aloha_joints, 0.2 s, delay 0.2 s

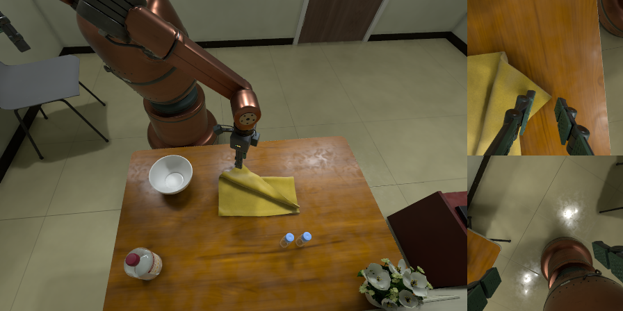R joints 153 39 -91 74 -45 100 -112, 504 81 391, 0 0 -100, 0 -100 0, 138. L joints 151 63 102 120 61 47 -28, 225 696 44, -1 -1 -100, -94 -33 1, 36. Torso joints 122. Camera 586 941 739, -43 -33 -84, -63 77 1
[2.633, 1.095, 1.786, 2.102, 1.057, 0.826, -0.495, 0.26, 2.665, 0.683, -1.586, 1.288, -0.782, 1.747, -1.957, 1.00, 0.122]

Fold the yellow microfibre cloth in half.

[2.629, 1.135, 1.839, 2.106, 1.092, 0.763, -0.520, 0.26, 2.666, 0.680, -1.587, 1.284, -0.782, 1.748, -1.957, 1.00, 0.122]
